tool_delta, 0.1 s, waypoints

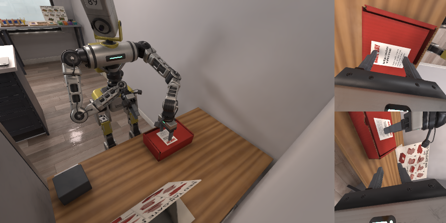R -133 597 710, 52 50 -70, 30 -87 -40, 40. L 45 659 635, -1 100 2, -60 -3 80, 72. Base. Camera 1567, 5 61 79, 100 -8 0

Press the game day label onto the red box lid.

R500500501 L508500511500500500505 B500500500
